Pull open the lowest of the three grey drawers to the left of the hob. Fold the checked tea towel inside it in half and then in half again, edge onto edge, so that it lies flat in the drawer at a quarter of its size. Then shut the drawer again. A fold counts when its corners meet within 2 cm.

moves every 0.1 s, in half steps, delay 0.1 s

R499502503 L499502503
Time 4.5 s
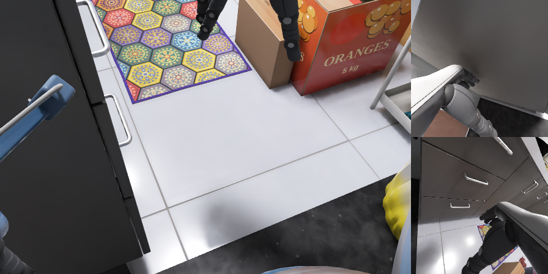C553 R521600379500600500407500537136t521485675i530648677m506649678r482650673l460647646e656551347 L440595284499600500593501462136t521516675i530351677m506351678r482350673l460353646e404524179

hold
Ri501500500m501500500r500485502l500497502
R500502500i503500500m502500500r501441491l502469509
Rm503500500r502417458l509424494
Ri502501500r503433425l510416454
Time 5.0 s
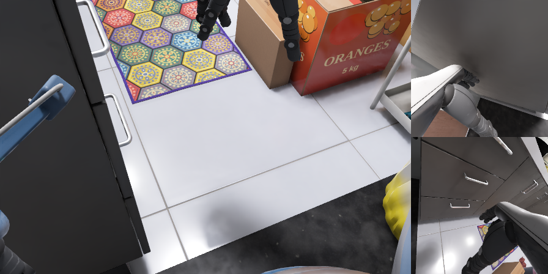C553 R521600379500600500407500537136t521485675i532648677m507649678r483604669l462623654e656551347 L440595284499600500593501462136t521516675i530351677m506351678r482350673l460353646e404524179

Rr502472437l506449436
Rr501496469l501488453
Rr501500493l500502480
Ri501499500r500500497l501502492
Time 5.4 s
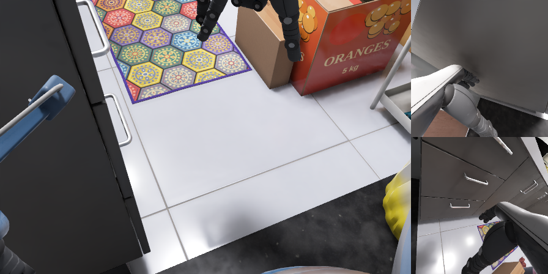C553 R521600379500600500407500537136t521484675i533648677m509649678r485557596l469554590e657551346 L440595284499600500593501462136t521516675i530351677m506351678r482350673l460353646e404524179

R496506502499498503500t500504501i501496501m500496500r500500498e498508492
R490512503499494507500t500507501i500494500m500493500e496520479
R480520501498490514500t500509501i500495499m500490500e492536463
R469528501499484521500t500510500i500494498m500490500e493536461
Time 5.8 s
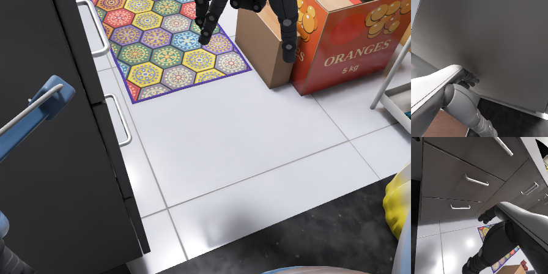C553 R520601380497600500406497534130t522490676i533639679m509643678r486557594l470556585e656553345 L440595284499600500593501462136t521516675i530351677m506351678r482350673l460353646e404524179

R461536503500480527500t500510500i500493499m500490500
R456540503501478531500t500510500i500491500m500490500
R456542503499478532500t500510500i500490500m500489500
R456542503497478533500t500510500i500490500m500489500
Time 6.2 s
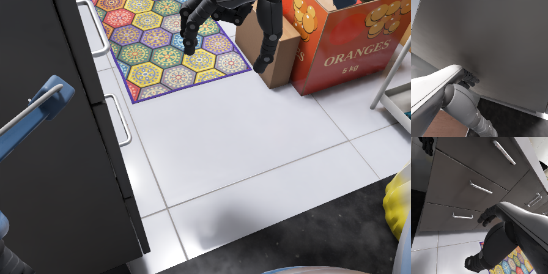C553 R510608379479598498404479520105t522503677i533629678m509630678r486557594l470556585e655558340 L440595284499600500593501462136t521516675i530351677m506351678r482350673l460353646e404524179

R457542504497480533500t500511500i500490500m500489500
R458542506499480532500t500511500i500490500m500490500e483506524
R459542508500480530500t500511500i500490500m500490500e468548494
R456542507498480530500t500510500i500490500m500490500e448590462
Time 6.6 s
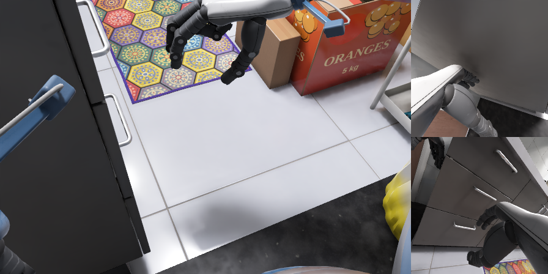C553 R501616379459591492409459505077t522517677i533615678m509616678r486557594l470556585e653556347 L440595284499600500593501462136t521516675i530351677m506351678r482350673l460353646e404524179

R454542504497480533500t500509500i500489500m500489500
R452544503499478532500t500509500i500489500m500489500
R453544504498478530500t500509500i500489500m500489500e408602458
R453546504498478530500t500509500i500490500m500494500e400592469
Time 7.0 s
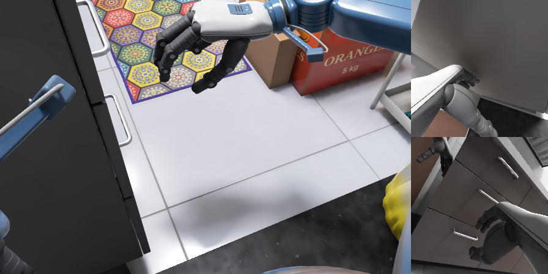C553 R490624380441579483421440491051t522529677i533601678m509601678r486557594l470556585e640576337 L440595284499600500593501462136t521516675i530351677m506351678r482350673l460353646e404524179

R453546504498478530500t500509500i500496500m500495500e400574485
R452544503500478530500t500503500i500497500m500496500
R454542502500478525500t500503500
R458540497499482521500t500504499i500496499m500497499r500501499l500500499
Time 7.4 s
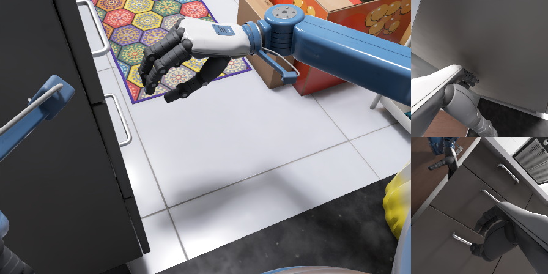C553 R480631379428564473439423481035t522537677i533594678m509594678r486557594l470556585e619593333 L440595284499600500593501462136t521516675i530351677m506351678r482350673l460353646e404524179

R460538496498488513500t499500500i500499500m500499500r500501500l501500500
R457538491t500502500m500499500l501500500
R453536488t500508499i500497500m500496499r500500498l500500498
R455536483501500497500t500501500i500501500m500501500r500500501l500500501
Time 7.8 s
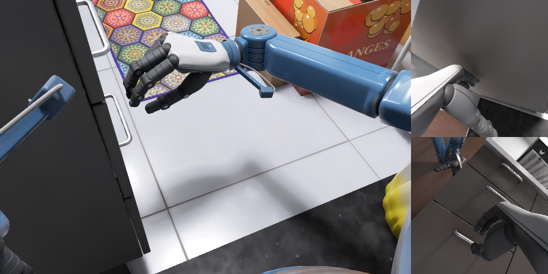C553 R470639378425557466448418478031t521540676i533592678m509592678r486557593l470556584e603599335 L440595284499600500593501462136t521516675i530351677m506351678r482350673l460353646e404524179

R459534483r500500501l500500501
R468528485502500499500
R477518491
R491510496t500499500 L500500500
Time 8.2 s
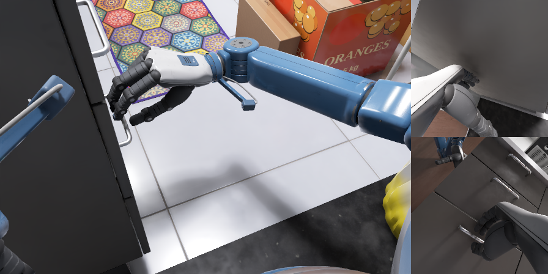C553 R462645374425557466448418477031t521541676i533593678m509593678r486557594l470556585e595602334 L440595284499600500593501462136t521516675i530351677m506351678r482350673l460353646e404524179

hold
hold
Rt500503500i500497500m500497500
Rt500504500i500496500m500495500
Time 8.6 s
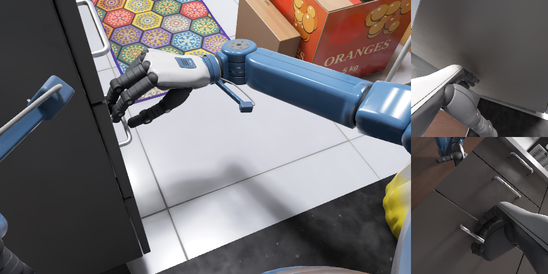C553 R462645374425557466448418477032t521540676i533593678m509593678r486557594l470556585e595602334 L440595284499600500593501462136t521516675i530351677m506351678r482350673l460353646e404524179

Rt500504500i500496500
Rt500503500i500495500m500495500
Rt500503500i500496500m500495500
Rt500503500i500495500m500495500
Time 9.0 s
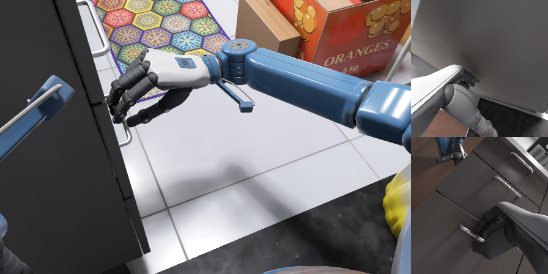C553 R462645374425557467448418477021t521545676i534587678m509587678r486557594l470556585e595602334 L440595284499600500593501462136t521516675i530351677m506351678r482350673l460353646e404524179

Rt500503500i500495500m500495500
Rt500504500i500495500m500495500
Ri500495500m500501500
Rt500504500i500500499
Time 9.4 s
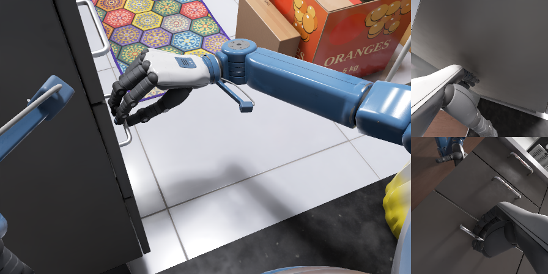C553 R462645374425557467448418477012t522549676i534582678m509582679r486557594l470556585e595602334 L440595284499600500593501462136t521516675i530351677m506351678r482350673l460353646e404524179

Rt500504500i500501499
hold
Rt500504500
Rt500504500i499500500
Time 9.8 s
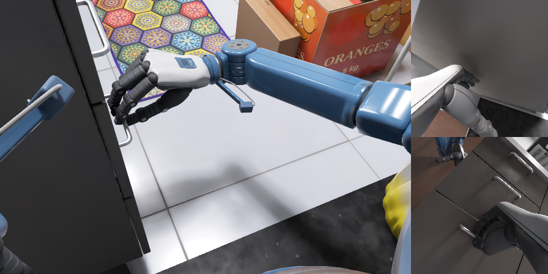C553 R462645374425557467448418477009t522554676i534584678m509584678r486557594l470556585e595602334 L440595284499600500593501462136t521516675i530351677m506351678r482350673l460353646e404524179

hold
Rt500507497i499496499m500495498r500500499l500500499
R498502501t502518493i499490497m500490496r500500496l501500496
Rt503527488i498486494m499486493
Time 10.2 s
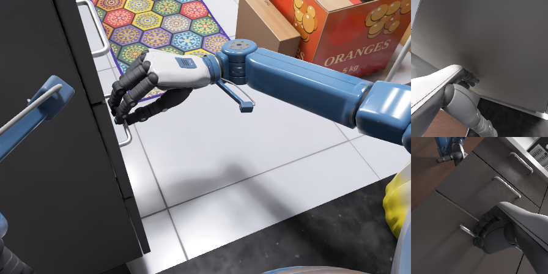C553 R462645374425557467447418477006t522556676i533583678m509583678r486557593l469556584e595602334 L440595284499600500593501462136t521516675i530351677m506351678r482350673l460353646e404524179

Ri498487495m499487494r500500496l501501496
Rr500500496l501501496
Rr500500496
Rr500501496l500501497
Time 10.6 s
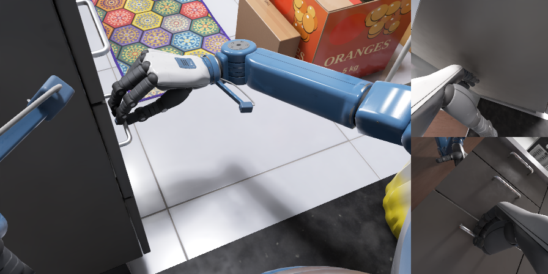C553 R462645374425557467448418477004t522557675i534582677m509582677r486557587l470557579e594602334 L440595284499600500593501462136t521516675i530351677m506351678r482350673l460353646e404524179

Rr500501496l500501497
R506502503
R521502509r499501496l500501497
R541500519e529490508
